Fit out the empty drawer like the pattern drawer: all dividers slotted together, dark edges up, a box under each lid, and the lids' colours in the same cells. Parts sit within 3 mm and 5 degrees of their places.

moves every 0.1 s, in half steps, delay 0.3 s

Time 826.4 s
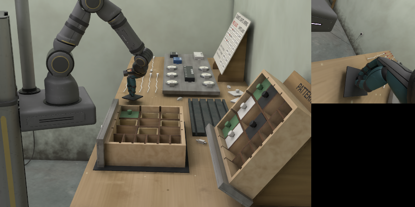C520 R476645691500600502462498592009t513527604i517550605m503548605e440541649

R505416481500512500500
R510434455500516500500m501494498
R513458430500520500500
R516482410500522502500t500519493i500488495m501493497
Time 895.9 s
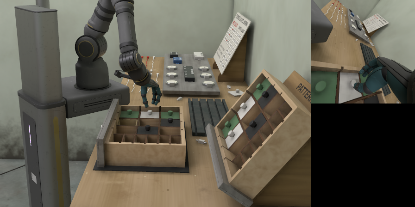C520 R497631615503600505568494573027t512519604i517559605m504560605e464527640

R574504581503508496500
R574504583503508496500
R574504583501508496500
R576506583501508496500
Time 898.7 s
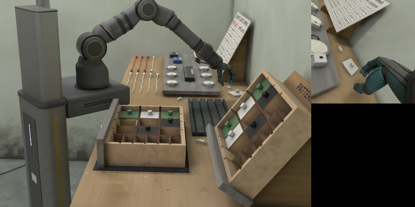C520 R585637709519598511585479547029t512518604i517560605m504561605e491554675

R541534547
R520542528
R507538509
R504526503
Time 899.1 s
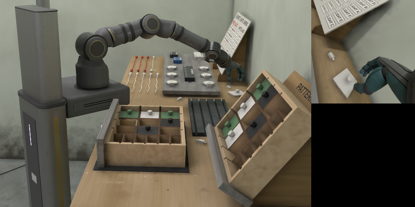C520 R597639722521597511587477544029t512518604i517560605m504561605e494574685

R502514498
hold
R500502498
hold
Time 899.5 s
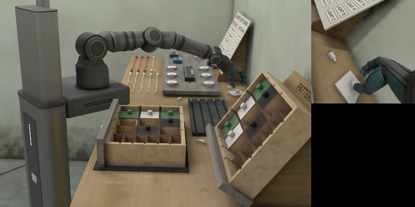C520 R600645726521597511587476543029t512518604i517560605m504561605e496585684

hold
hold
hold
R498500498
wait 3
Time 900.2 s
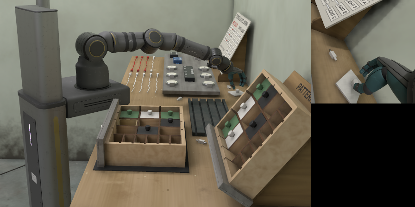C520 R600646726522597511587476543029t512518604i517560605m504561605e496586684

R500504498500502498500
R499510496
R498514498
R498516498
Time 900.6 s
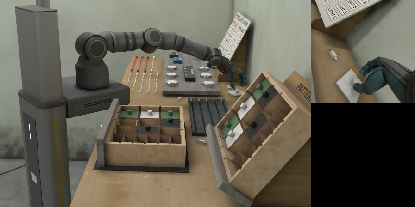C520 R600646725522597511587476543029t512518604i517560605m504561605e496585684

R500516500
R500516498
R500512498
hold
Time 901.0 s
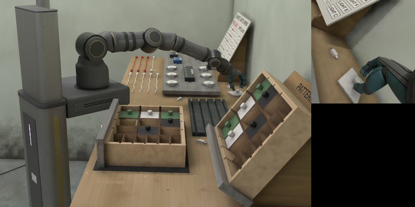C520 R599648725523597511587475543029t512518604i517560605m504561605e496586684

hold
hold
Rt500503500i500498500m500497500
Rt500505500i500496500m500495500
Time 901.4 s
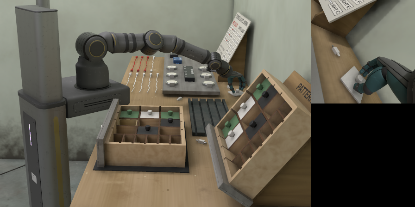C520 R599650725523597511587475543029t512518604i517560605m504561605e496588684

Rm500495500
Rt500504500i500496500m500495500
Rt500504500i500496500m500495500
Ri500496500m500495500
Rt500503500i500496500m500495500
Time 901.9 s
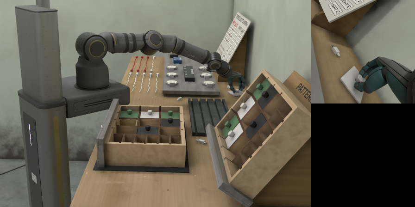C520 R599650725523597511587475543021t512523604i517557605m504556605e496588683

Rt500504500i500496500m500495500
Rt500499500i500501500m500494500
Rt501506498i500496499m500498499
Rt501514495i500491497m500497497
